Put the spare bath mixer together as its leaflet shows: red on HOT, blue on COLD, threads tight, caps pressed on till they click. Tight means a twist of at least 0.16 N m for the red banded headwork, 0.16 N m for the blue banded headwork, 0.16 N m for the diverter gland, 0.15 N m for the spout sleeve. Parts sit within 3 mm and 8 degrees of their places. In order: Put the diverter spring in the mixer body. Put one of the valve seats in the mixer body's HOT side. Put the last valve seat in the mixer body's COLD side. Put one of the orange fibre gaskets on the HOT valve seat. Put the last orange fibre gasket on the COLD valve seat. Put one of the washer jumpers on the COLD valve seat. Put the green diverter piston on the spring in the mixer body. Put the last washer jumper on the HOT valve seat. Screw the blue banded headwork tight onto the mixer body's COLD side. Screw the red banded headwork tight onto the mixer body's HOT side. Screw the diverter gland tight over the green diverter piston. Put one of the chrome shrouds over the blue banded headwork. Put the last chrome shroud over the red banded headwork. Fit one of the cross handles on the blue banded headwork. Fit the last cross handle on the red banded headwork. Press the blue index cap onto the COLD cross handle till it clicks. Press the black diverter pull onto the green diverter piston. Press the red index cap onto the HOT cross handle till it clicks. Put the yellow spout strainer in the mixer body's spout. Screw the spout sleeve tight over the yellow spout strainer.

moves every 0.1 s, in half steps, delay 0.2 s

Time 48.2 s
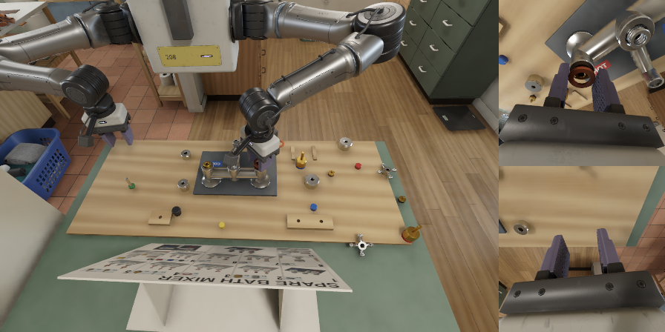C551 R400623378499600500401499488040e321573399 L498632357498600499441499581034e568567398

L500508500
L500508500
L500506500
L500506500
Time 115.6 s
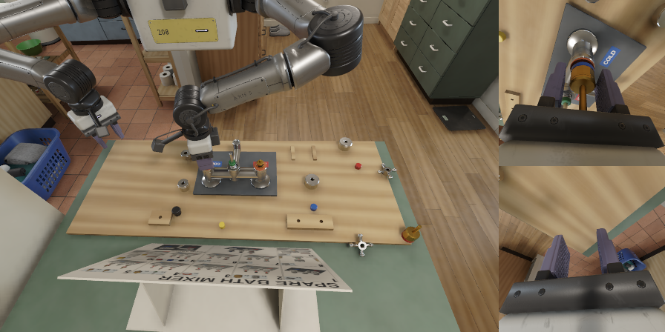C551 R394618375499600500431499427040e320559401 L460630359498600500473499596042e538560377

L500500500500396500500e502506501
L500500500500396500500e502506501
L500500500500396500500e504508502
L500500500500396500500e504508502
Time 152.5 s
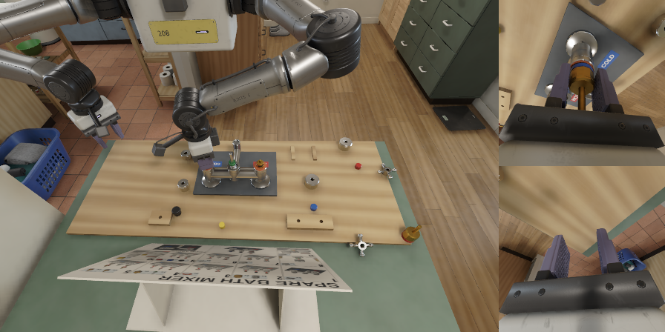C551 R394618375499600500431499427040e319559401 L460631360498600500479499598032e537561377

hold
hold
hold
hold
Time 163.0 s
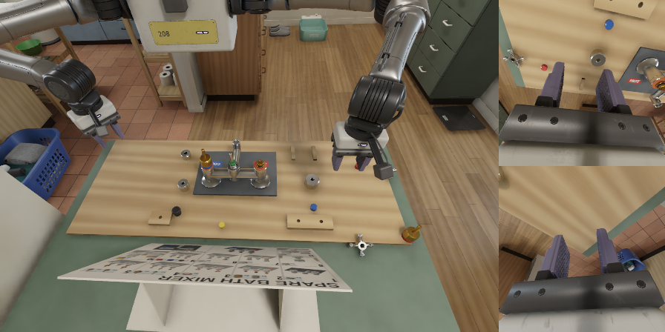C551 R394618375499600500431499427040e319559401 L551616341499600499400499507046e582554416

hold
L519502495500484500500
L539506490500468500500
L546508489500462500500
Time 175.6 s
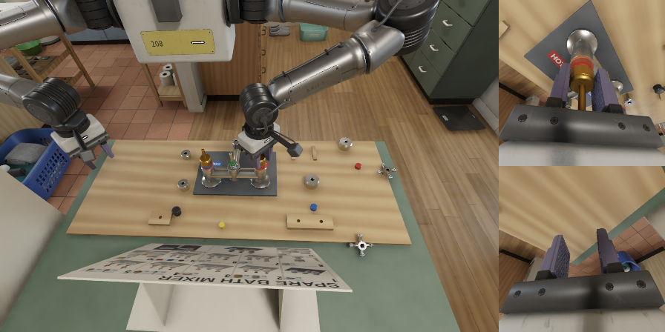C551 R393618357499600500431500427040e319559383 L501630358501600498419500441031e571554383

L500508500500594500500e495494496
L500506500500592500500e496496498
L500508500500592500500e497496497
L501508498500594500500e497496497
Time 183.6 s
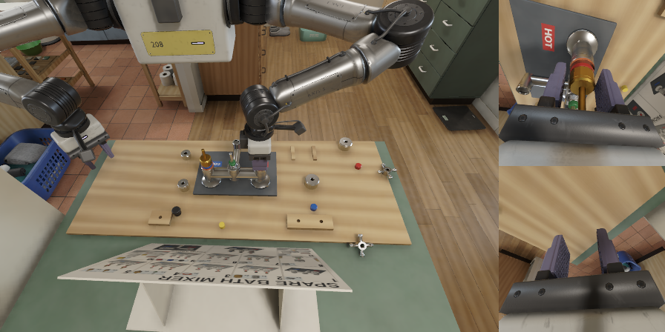C551 R393618357499600500431499427040e318559383 L500630360502600500496500400040e573562385

hold
L500500500500500500496
hold
L500500500500500500496
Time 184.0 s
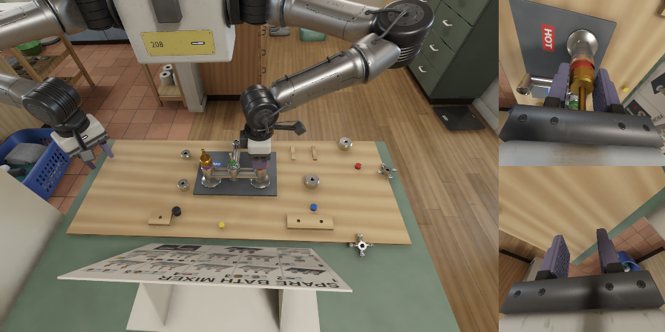C551 R393618357499600500431499427040e318559383 L500630360502600500495500400031e573562385

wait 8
L500502500500502500500
L500502500500520500500
L498502499500544500500
L498502499500572500500e498492495
L500502500500592500500e497488497
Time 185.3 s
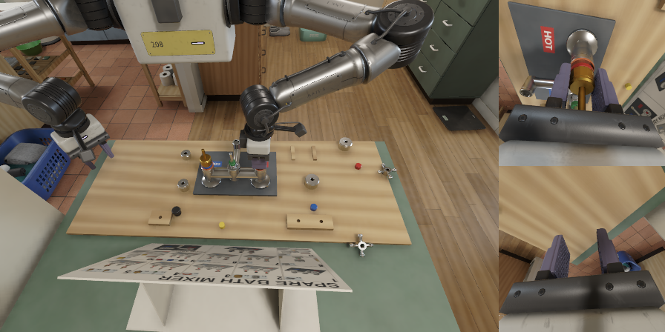C551 R393618357499600500431499427040e318559383 L501631360502600499485500401031e573562385

L500502500500600500500e497492497
L498502499500600500500e497494497
L498502499500600500500e497492497
L498502499500602500500e499492497
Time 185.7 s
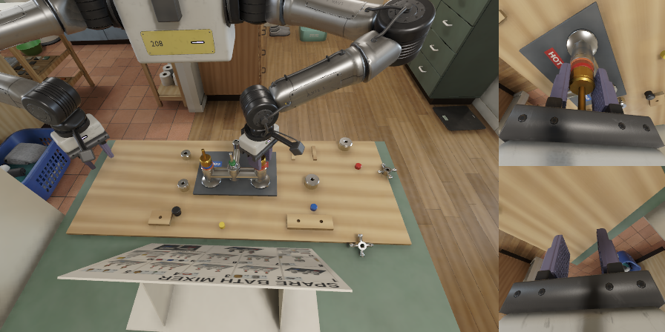C551 R393618357499600500431499427040e319559383 L501631359501600499426500433031e573560385

L500502500500602500500e498496499
L500502500500602500500e499492497
L499502502500602500500e499492497
L500502500500602500500e497490497
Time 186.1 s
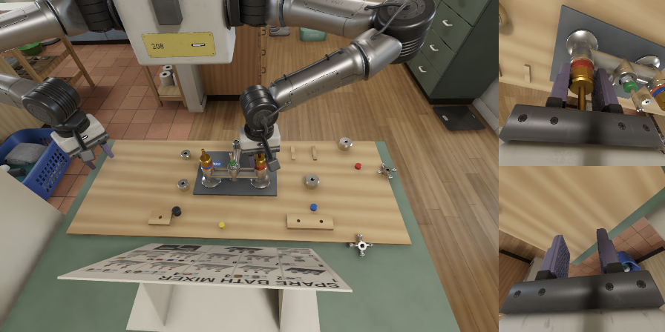C551 R393619357499600500431499427040e318560383 L500631358500600498400500502031e572559384

L500502500500600500500e496492498
L498502499500600500500e497492497
L498500499500602500500e499494497
L498500499500602500500e497492497
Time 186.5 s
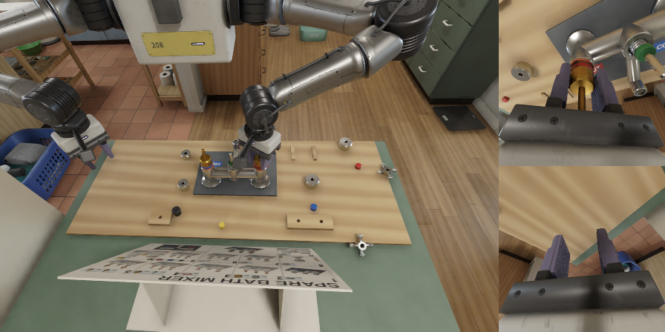C551 R393619357499600500431499427040e318560383 L499631357498600499429500570031e571557384

L500500500500600500500e498492499
L500500500500600500500e496492498
L500500500500602500500e496492498
L498500499500602500500e497492497
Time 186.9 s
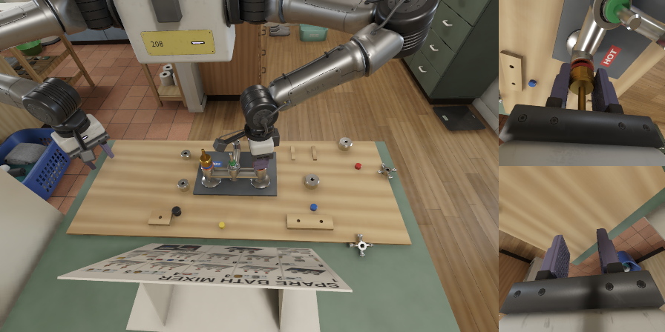C551 R393619357499600500431499427040e319559383 L497631358498600500497500600031e571555383

L498500499500602500500e497492497
L498500499500602500500e497492497
L498500499500602500500e497490497
L498500499500602500500
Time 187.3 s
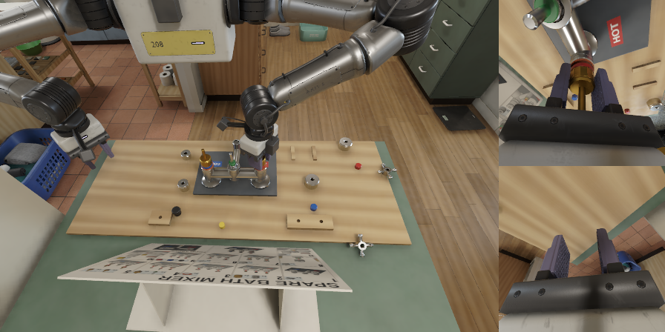C551 R393618357499600500431499427040e318559383 L497631359499600502567500574031e571554383

L498500499500602500500
L498500499500600500500
L498500499500600500500e495488496
L498500499500602500500
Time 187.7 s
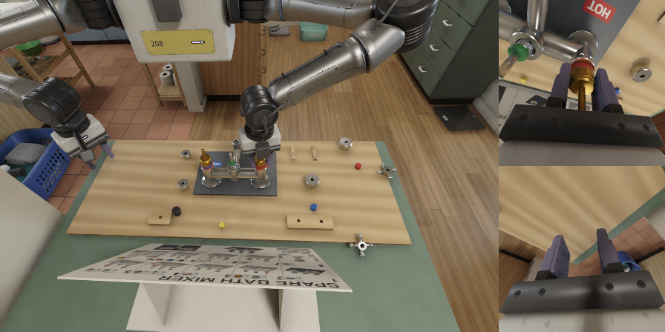C551 R393618357499600500431500427040e319559383 L498631360500600502600500507031e570552382

L498498499500602500500
L498498499500598500500
L498498499500580500500
L498500499500558500500e496490498
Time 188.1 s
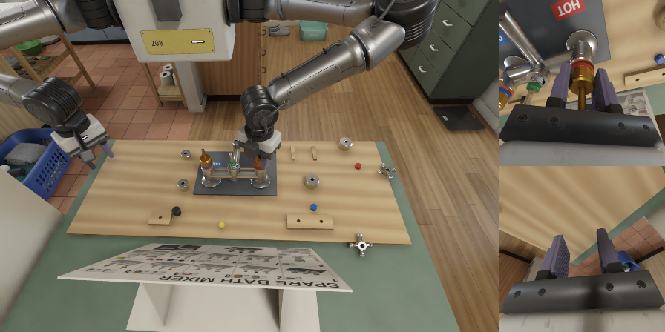C551 R393618357499600500431500427040e319559383 L499631361502600501578500437031e569550382

L498500499500530500500
L498498499500510500500
hold
hold
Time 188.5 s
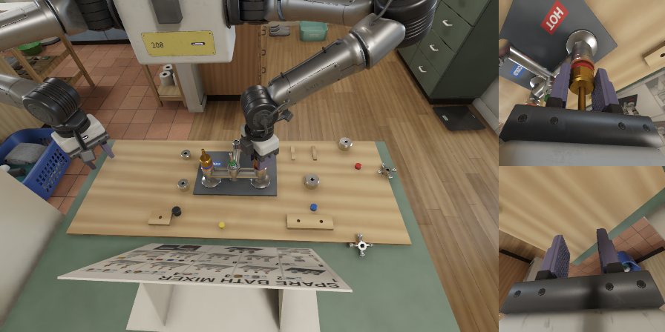C551 R393618357499600500431499427040e318560383 L500631361502600501550500414031e569549382

L498498499500500500515
L498498499500500500511
hold
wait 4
L500500500
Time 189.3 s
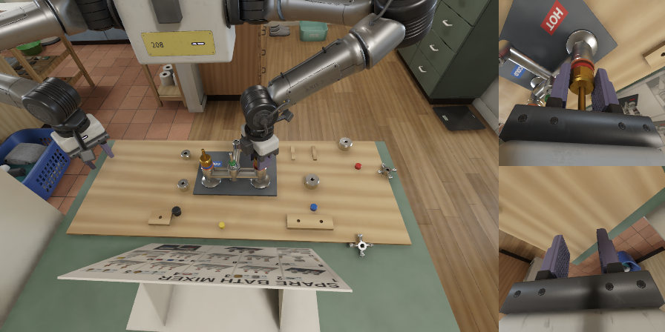C551 R393618357499600500431500427040e318560383 L500631361502600501550500413035e569549382

hold
hold
L500502500500496500500
L500500500500478500500
L500500500500456500500
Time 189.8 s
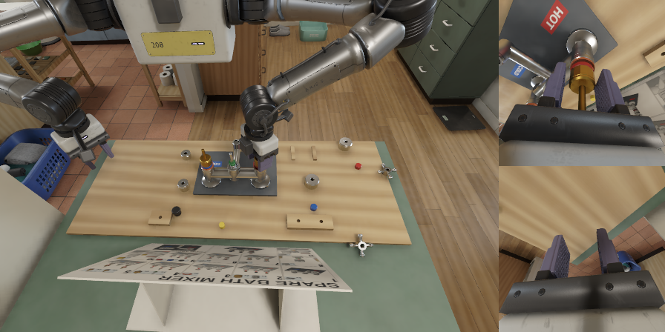C551 R393618357499600500431499427040e318560383 L499631361502600501550500413042e569549382

L500500500500430500500e508520506
L500500500500410500500e512528507
L501500503500400500500
L500500500500398500500
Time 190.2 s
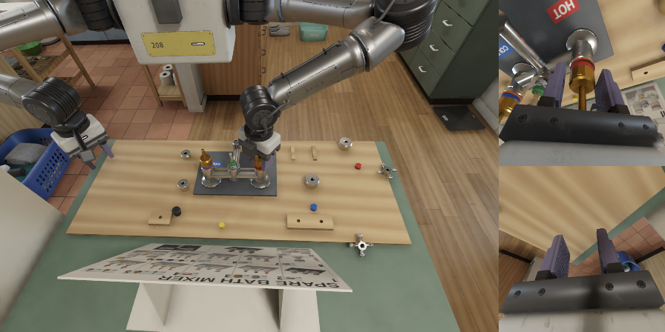C551 R393618357499600500431499427040e318560383 L499631361501600501580500440042e569551382

L500502500500398500500
L500500500500400500500e501506503
L500500500500400500500e500502500
L500498500500398500500
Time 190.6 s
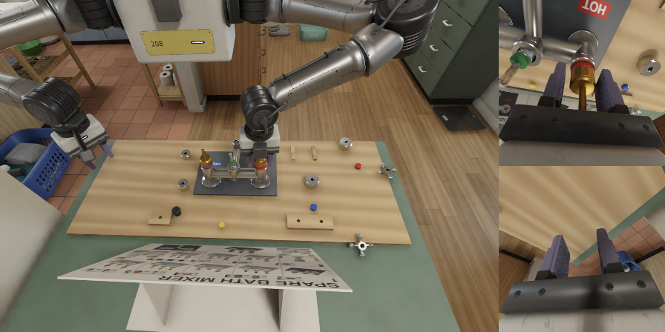C551 R393618357499600500431499427040e319559383 L498631360500600502599500512042e571555383

L501498498500398500500
L500502500500398500500
L500500500500398500500e499504502
L500500500500398500500e500500500
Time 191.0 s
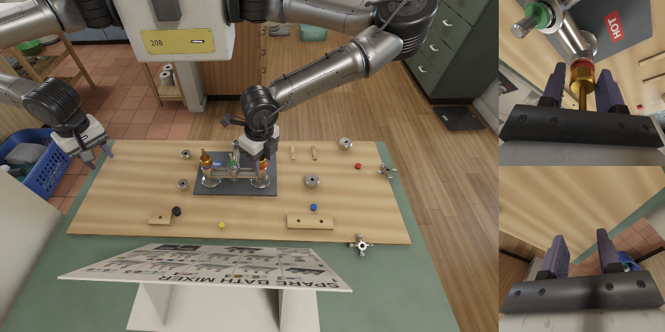C551 R393618357499600500431499427040e319559383 L497631359499600502564500577042e572557384

L500498500502400501500
L500498500500400500500
L500504500501398498500
L499500502500400500500e500504500
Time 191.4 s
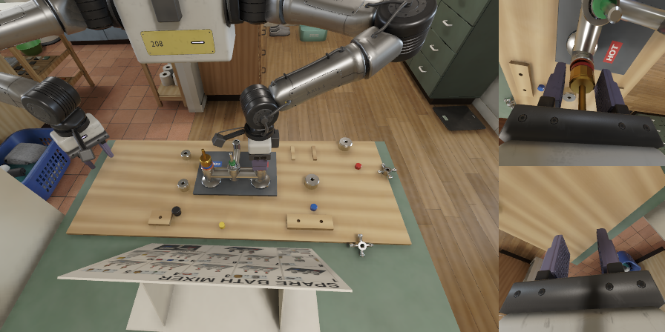C551 R393618357499600500431499427040e318559383 L497630358498600500493499600042e572558384

L500500500500400500500
L500500500500398500500
L500502500500398500500
L500500500500398500500e502504501
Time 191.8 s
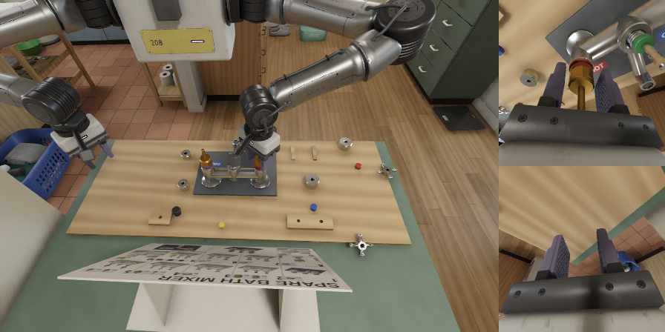C551 R393618357499600500431499427040e319559383 L499631357499600499426500568042e572560384

L500500500500398500500e502502501
L500498500500400500500e501506503
L500500500500400500500e503510503
L500500500500398500500e503508503
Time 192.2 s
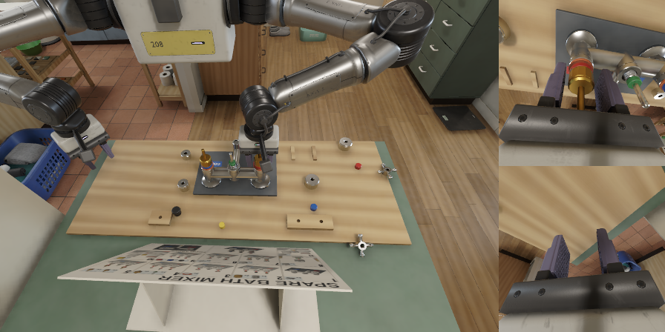C551 R393618357499600500431499427040e319559383 L500631357500600498400500498042e573561385

L500502500500398500500e504506502
L500500500500398500500e503508503
L500498500500400500500e503508503
L500498500500404500500e501504503
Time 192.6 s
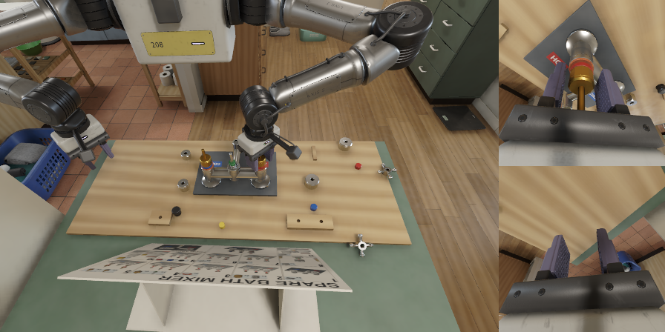C551 R393619357499600500431499427040e319559383 L500631359501600499429500429042e573563385

L500502500500420500500e501506503
L500500500500442500500e502502501
L500500500500468500500e500502500
hold
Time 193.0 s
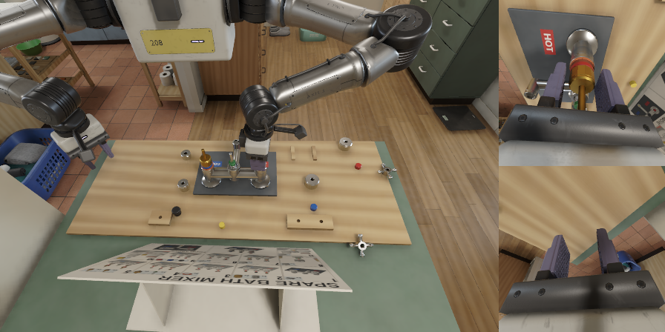C551 R393618357499600500431499427040e319559383 L500630360502600500486500401042e573565386

hold
hold
L500500500500502500496
hold
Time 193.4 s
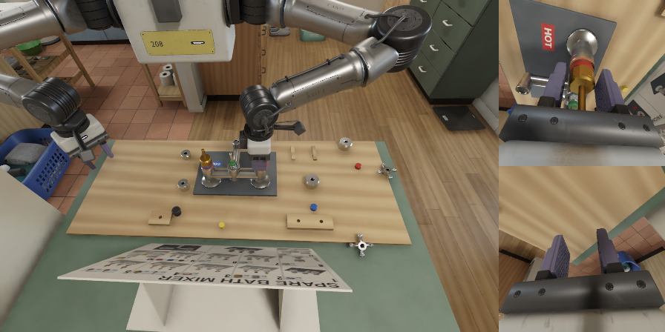C551 R393618357499600500431499427040e318559383 L500631360502600500495500400042e573565386

hold
hold
hold
L500500500500500500496
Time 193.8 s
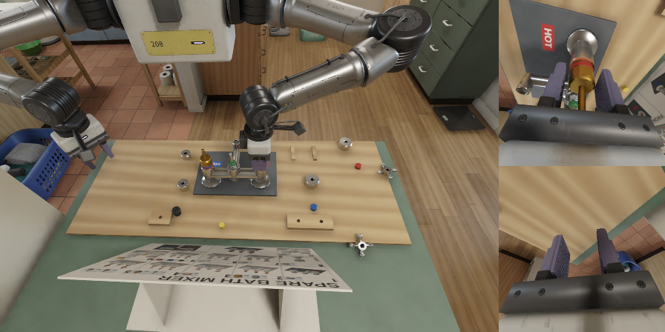C551 R393618357499600500431499427040e319559383 L500631360502600500495500400040e573565386

hold
L500500500500500500496
hold
L500500500500500500496
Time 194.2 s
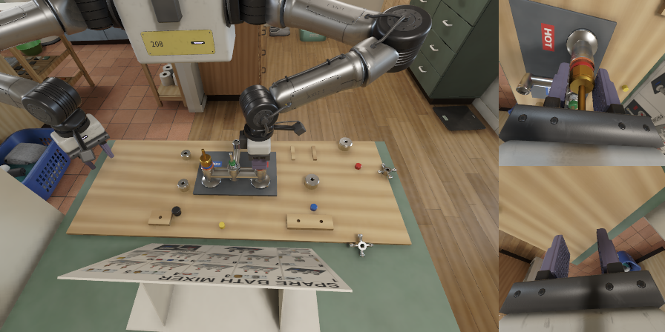C551 R393618357499600500431499427040e319559383 L500631360502600500495500400032e573565386

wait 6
L500502500
L500502500500502500500
L500504500500520500500
L500504500500544500500
L500504500500570500500
L500504500500592500500e499492497
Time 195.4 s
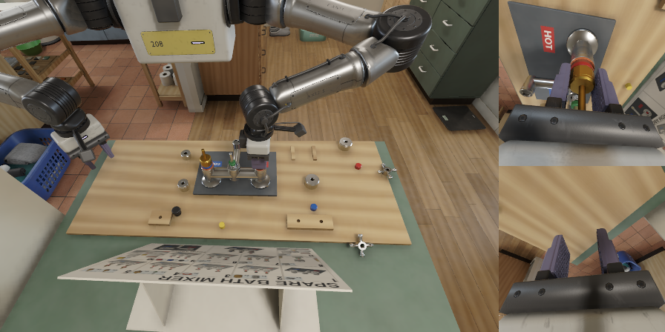C551 R393618357499600500431499427040e319559383 L500631360502600500484500401031e573565386

L500504500500602500500e497492497
L500504500500602500500e499492497
L500504500500602500500e499492497
L498504499500602500500e500492496
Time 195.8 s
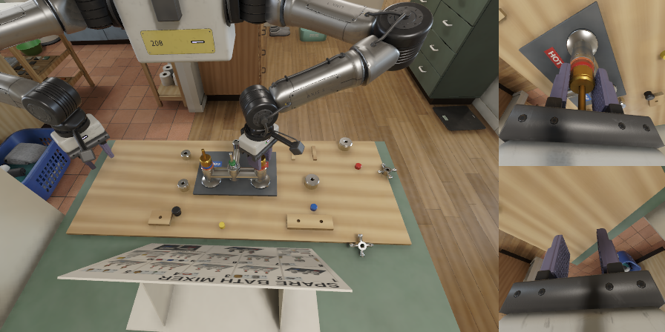C551 R393618357499600500431499427040e319559383 L501631359501600499426500432031e573564385

L499504497500602500500e499492497
L499502497499604502500e499494497
L498502499500604500500e499492497
L498502499500602500500e497492497
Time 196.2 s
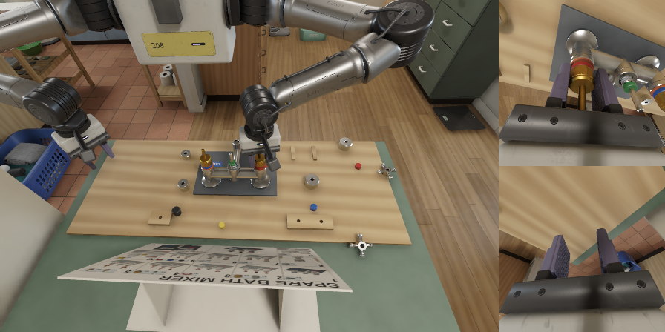C551 R393618357499600500431500427040e318560383 L500631358500600498400500501031e573562385

L498502499500602500500e497490497
L498502499500602500500
L498502499500602500500
L497502501500604500500
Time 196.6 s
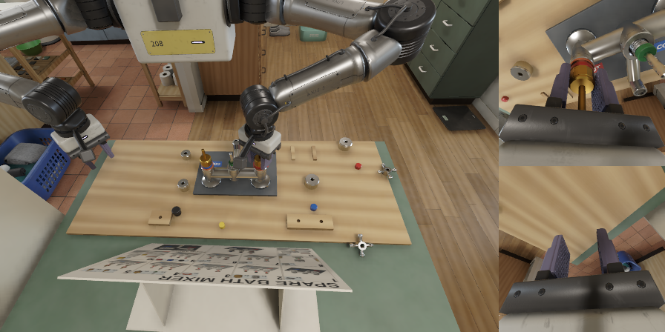C551 R393618357499600500431500427040e319559383 L499631357499600499429500570031e572560385

L497502501500604500500e497490497
L497502501502602501500e495490496
L497502501502602501500e497492497
L497502501500602500500e497492497
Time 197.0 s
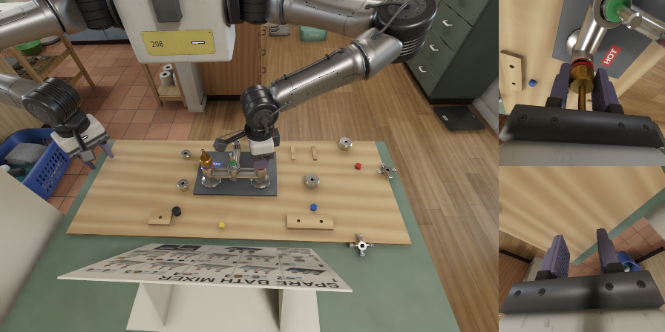C551 R393618357499600500431499427040e319559383 L498631358498600500497500600031e572558384

L497502501500602500500e497492497
L497502503500602500500e497492497
L497502503500602500500e497492497
L497502503502602501500e497492497
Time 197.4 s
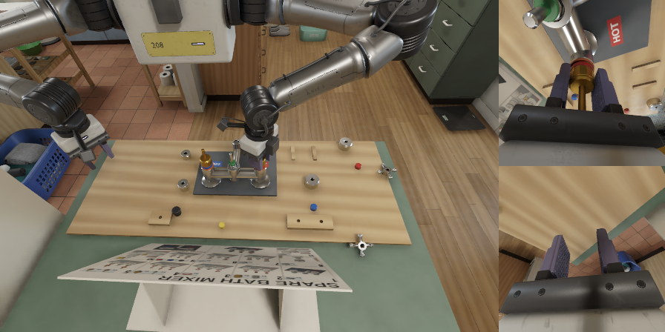C551 R393618357499600500431499427040e318560383 L497631359499600502567499575031e571557384

L497502503502602501500e497492497
L497502501500602500500e497492497
L497502501500602500500e497492497
L499502502500604500500e496494498
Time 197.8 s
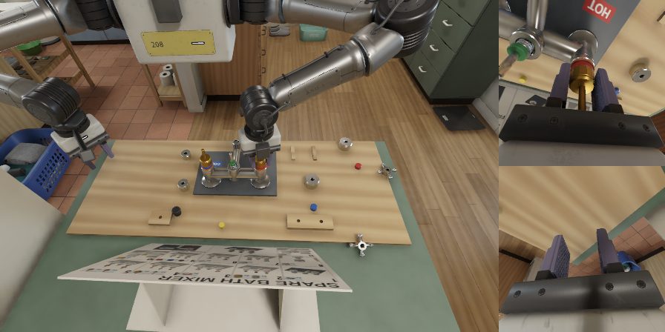C551 R393618357499600500431499427040e318559383 L498631360501600502600499508031e571555383

L499502502502602501500e496494498
L499502502502598501500e497490497
L499502502500582500500
L499500502500558500500
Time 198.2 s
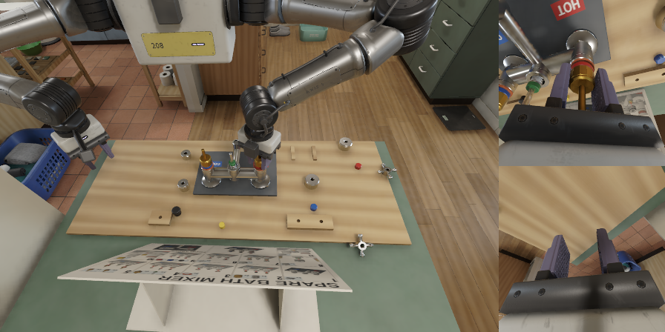C551 R393618357499600500431499427040e318560383 L499631361502600501578499437031e570553383

L499500502500530500500
L499500502500510500500
hold
hold
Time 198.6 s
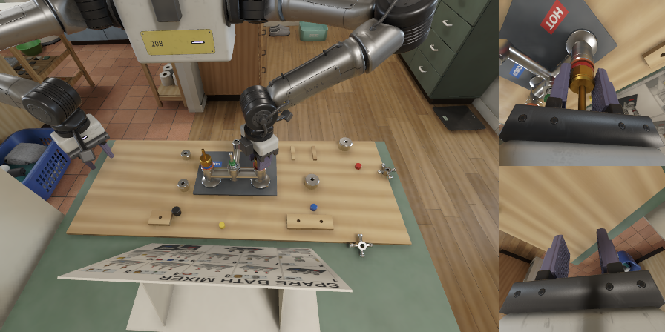C551 R393618357499600500431499427040e319559383 L500631361502600500550499414031e570552382

L500500500500500500514
L500500500500500500511
hold
hold
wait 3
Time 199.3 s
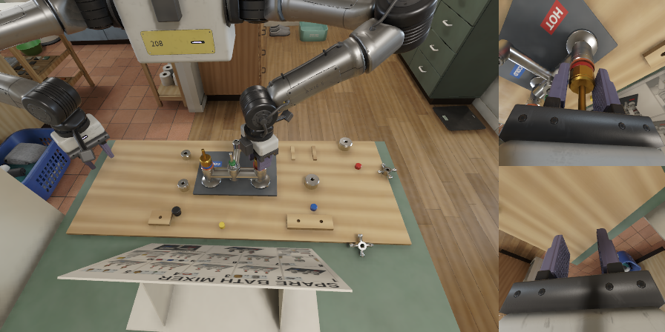C551 R393618357499600500431499427040e319559383 L500631361502600500550499413039e570552382

hold
L500500500500488500500
L500502500500468500500
L500502500500442500500
L500500500500418500500
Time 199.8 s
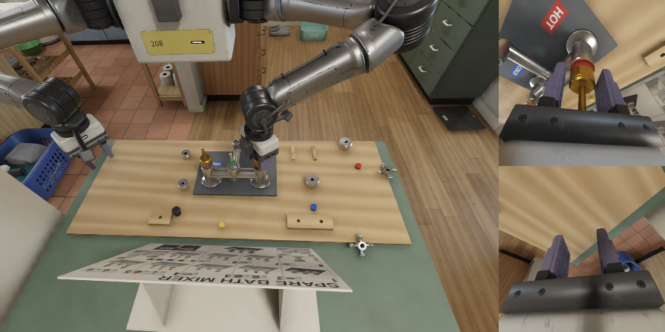C551 R393618357499600500431499427040e319559383 L500631361502600501553499415042e570552382

L500500500500404500500e502502501
L498500499500400500500
L498498499500398500500
L500500500500400500500
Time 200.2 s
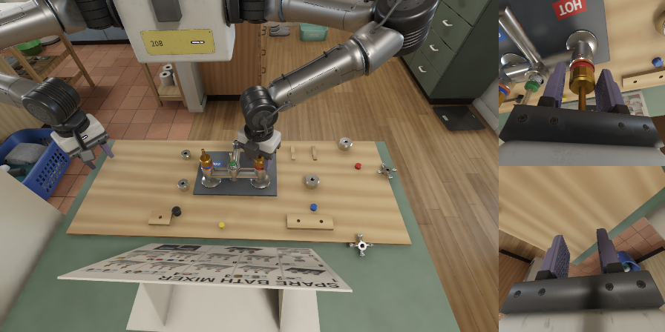C551 R393618357499600500431499427040e319559383 L499631361502600502590499456042e570554383

L501500503500400500500e503506503
L502500501500398500500e501504503
L500500500500398500500e503508503
L500500500500398500500e501510503
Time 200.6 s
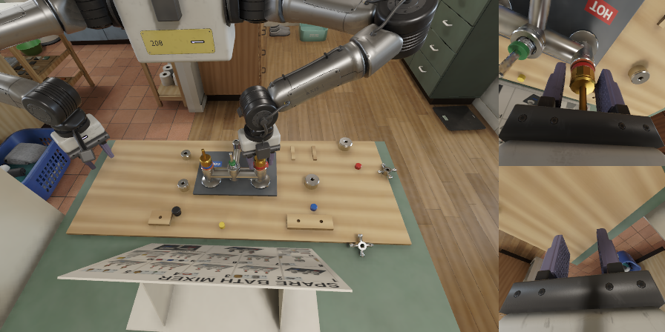C551 R393618357499600500431499427040e319559383 L497631360500600502595499530042e571555383

L500500500500398500500e502504501
L500500500500400500500
L500500500500400500500
L502502501500400500500
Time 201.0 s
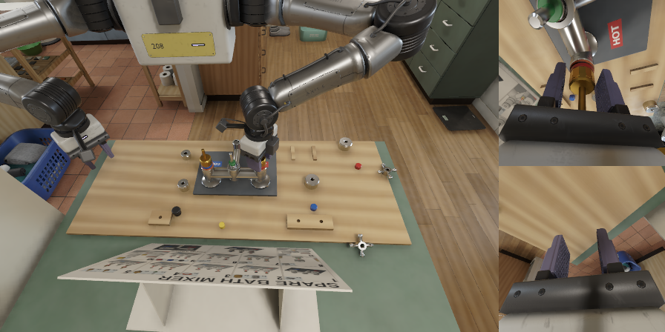C551 R393618357499600500431499427040e318559383 L497631359499600502548499588042e571557384

L499500502500398500500e501506503
L500500500500398500500e500504500
L500498500500400500500e502510501
L500500500500400500500e502508501
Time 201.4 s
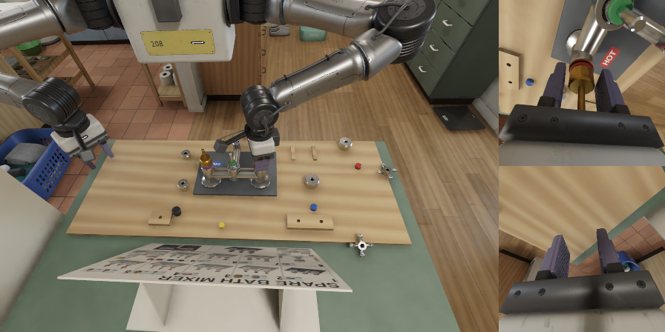C551 R393618357499600500431499427040e318560383 L498631358498600500474500597042e572559384

L500506500502398501500e500510500
L500500500500398500500e502506501
L500498500500400500500e502506501
L498498499500400500500e501508503
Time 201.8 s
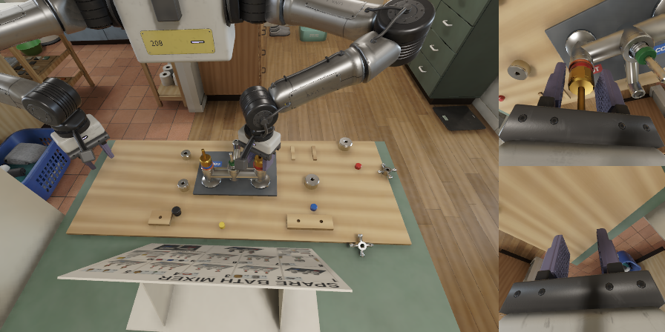C551 R393618357499600500431500427040e319559383 L499631357498600499415499552042e572561385

L500500500500398500500e501510503
L500500500500398500500e501510503
L500500500500398500500e502506501
L500502500500400500500e501508503
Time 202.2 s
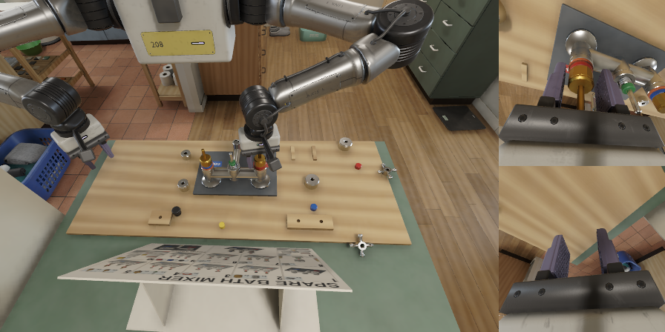C551 R393618357499600500431499427040e318559383 L500631358500600498402499479042e573562385

L500500500500400500500e503510503
L500498500500398500500e501506503
L500502500500410500500e501508503
L499500502500430500500e502502501
